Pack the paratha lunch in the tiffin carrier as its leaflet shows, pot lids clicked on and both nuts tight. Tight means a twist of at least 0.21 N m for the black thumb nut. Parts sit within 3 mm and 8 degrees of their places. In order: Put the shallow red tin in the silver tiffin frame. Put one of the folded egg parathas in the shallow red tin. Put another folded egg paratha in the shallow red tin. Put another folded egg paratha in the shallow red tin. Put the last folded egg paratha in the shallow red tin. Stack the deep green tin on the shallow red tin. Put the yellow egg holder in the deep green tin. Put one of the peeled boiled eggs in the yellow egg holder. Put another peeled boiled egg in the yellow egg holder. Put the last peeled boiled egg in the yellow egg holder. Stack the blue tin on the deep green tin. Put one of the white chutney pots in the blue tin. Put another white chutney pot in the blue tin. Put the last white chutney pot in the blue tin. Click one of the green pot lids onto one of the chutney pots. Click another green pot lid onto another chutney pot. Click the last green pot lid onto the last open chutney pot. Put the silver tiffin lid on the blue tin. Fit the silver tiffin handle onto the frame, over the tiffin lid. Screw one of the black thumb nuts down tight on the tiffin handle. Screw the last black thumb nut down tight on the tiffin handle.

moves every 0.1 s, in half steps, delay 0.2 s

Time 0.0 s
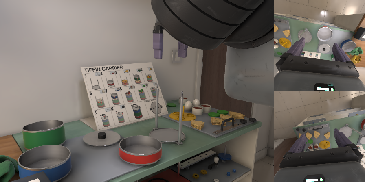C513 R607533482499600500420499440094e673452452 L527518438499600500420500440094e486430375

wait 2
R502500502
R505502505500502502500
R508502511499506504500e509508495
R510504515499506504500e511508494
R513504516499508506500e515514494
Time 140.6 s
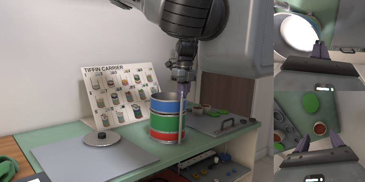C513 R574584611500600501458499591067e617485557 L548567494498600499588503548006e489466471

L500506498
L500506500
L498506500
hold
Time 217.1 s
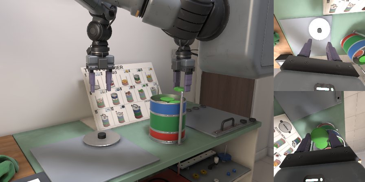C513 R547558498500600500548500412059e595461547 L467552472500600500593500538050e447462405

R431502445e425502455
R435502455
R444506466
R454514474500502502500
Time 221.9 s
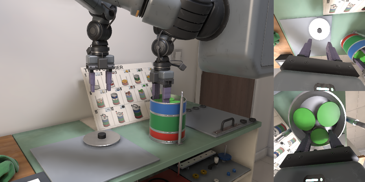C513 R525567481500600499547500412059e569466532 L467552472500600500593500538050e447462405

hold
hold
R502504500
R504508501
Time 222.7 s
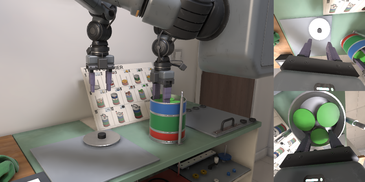C513 R526568481500600499547500412059e569467532 L467552472500600500593500538050e447462405

hold
hold
hold
R500500500500500500514
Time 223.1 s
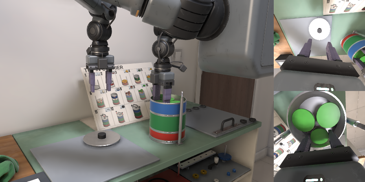C513 R526569481500600499547500412059e569468532 L467552472500600500593500538050e447462405

R500500500500500500506
hold
hold
hold
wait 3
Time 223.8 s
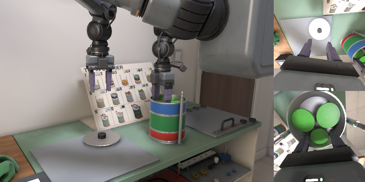C513 R526569481500600499547500412065e569468532 L467552472500600500593500538050e447462405

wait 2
R500498500
R500496500
R500492500e500490498 L500502500e499496504
R500486500e498484498 Le499492506
R498482500e498482498 Le499490506
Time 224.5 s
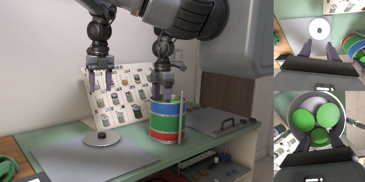C513 R526568481500600499547500412065e569467532 L467552472500600500593500538050e447461405

R500480500e500480500 Le497490507
R500476500e500476500 Le497486507
R500472500e500472500 Le497484508
R500468500e500468500 Le497484508
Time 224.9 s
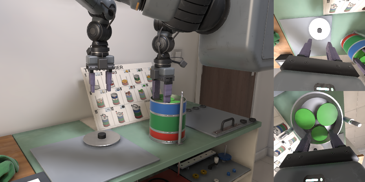C513 R526563481500600499547500412065e569462532 L467552472500600500593500538050e446459406

R500466500e500464500 Le497482508
R500464500e500462500 L500502500e498480510
R500460500e500460500 Le498478510
R500458500e500460500 Le498478510
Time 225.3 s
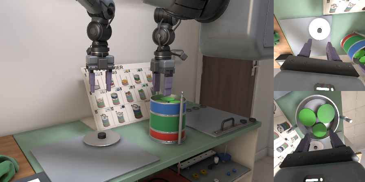C513 R526555481500600499547500412065e569454532 L467553472500600500593500538050e446454408

R500458500e500460500 Le498480510
R500458500e500458500 Le498480510
R500456500e500456500 Le498480510
R500456500e500456500 Le498478512
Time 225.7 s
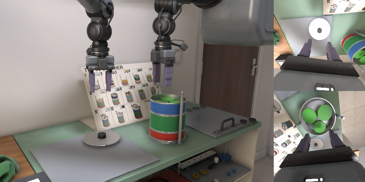C513 R526546481500600499547500412065e569445532 L467553472500600500593500538050e445450411

R500458500e500458500 Le500478512
R500460500e500460500 Le499480510
R500460500e500460500 Le499482510
R500460500e500460500 Le500480512
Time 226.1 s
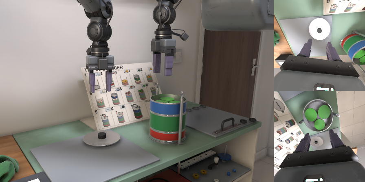C513 R526536481500600499547500412065e569435532 L467553472500600500593500538050e445445414

R500464500e498462500 Le500480512
R500468500e498466500 Le499482510
R500472500e500470500 L500498500e501486508
R500474500e500474500 Le501488506
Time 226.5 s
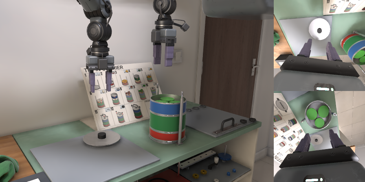C513 R526528481500600500547500412065e569427532 L467553472500600500593500538050e445441416

R500476500e500478500 Le501490506
R500480500e500480500 Le501490506
R500486500e500486500
R500490500e500490500
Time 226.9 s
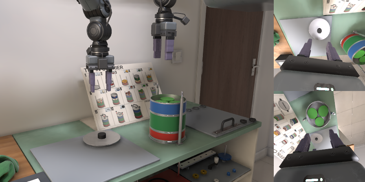C513 R526523481500600499547500412065e569422532 L467553472500600500593500538050e445438418

R500494500
L500498500
hold
hold
hold
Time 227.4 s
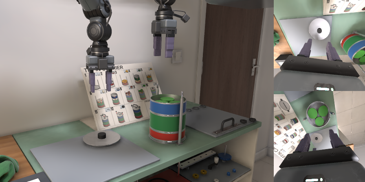C513 R526521481500600499547500412065e569420532 L467553472500600500593500538050e445438418

R507502509500496500503 L500512500
R517506520500494500497 L500526500e498524502
R524508529500492500500e516502512 L502536500e500540498
R529510534500488500494 L502542500500498500500e502546500
R536516541500486500500 L502554500500496500500e505544507
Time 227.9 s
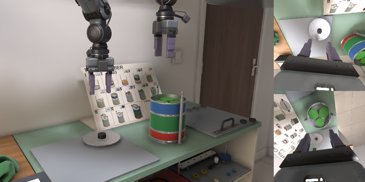C513 R528522484500600500550500413068e572420535 L467556472500600500593500538050e445443418

R546520550500484500496 L506564499e508546511
R551520557500482500500 L502572498500496500500e509558505
R556524563500480500497 L500580498e511562506
R560526562500480500500 L499582496500496500500
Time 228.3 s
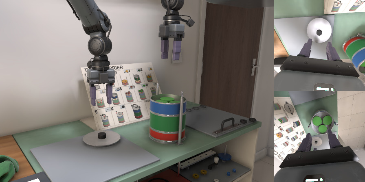C513 R537526494500600500560500420055e583421543 L467569472500600500592500540050e447454420

R561526558500478500497 L498578498
R562534553500474500500e563508529 L498570500
R562540550500472500497 L498560500
R561544544500472500500 L498548500
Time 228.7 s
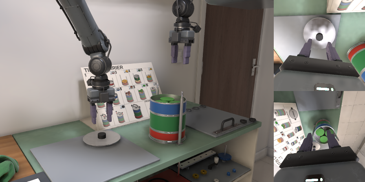C513 R550532508500600499572500431049e598423551 L467587471501600499591500542050e450465424

R560548538500470500500e568546524 L498538500
R560548536502468500500e576562523 L498528500
R558548536502468500496e577562517 L500518502
R551544533500472500500e576556511 L500508500
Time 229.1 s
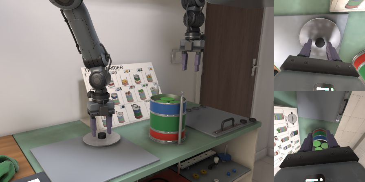C513 R564542517500600499586500449046e613432556 L466597472501600500591500542050e454471426

R547538528500476500500e570544506
R539532520500480500500e557536500
R531528518500482500500e544534496
R522522513502486500500e530522498
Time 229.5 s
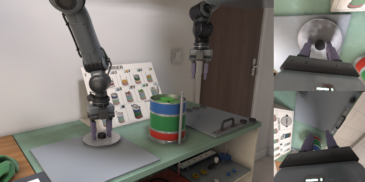C513 R575552524500600499595500468042e629442557 L466599472500600500591500542050e454472426

R516514510502492500503 L500500500
R507506505500496500500
hold
R500500500
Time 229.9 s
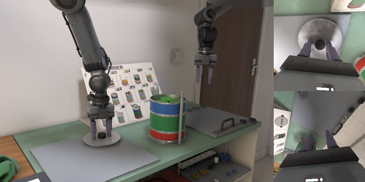C513 R580556527500600500597500477042e633445557 L466599472500600500591500542050e454472427

R500500500500500500495
R500500500
hold
R498500500500500500505
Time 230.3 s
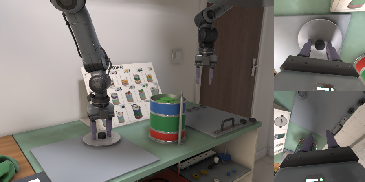C513 R580556526500600500597499477045e634445557 L466599472501600500591500542050e454472427

hold
R500500500
L500500500500500500492
L502500502
L504498501
hold
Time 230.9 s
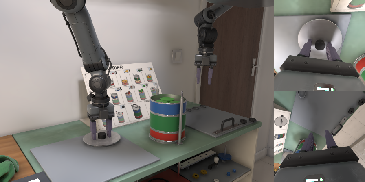C513 R580556526500600500597499477040e633445557 L466599472500600500591500542050e454472427

L500500500
hold
hold
hold
hold
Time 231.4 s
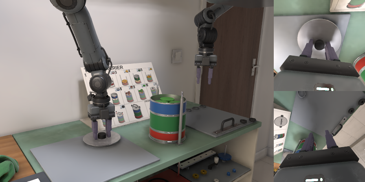C513 R580556526500600500597499477040e633445557 L467599472500600500591500542042e454472427

L500500500500500500460
L500500500500500500460
L500500500500500500460
L500500500500500500461
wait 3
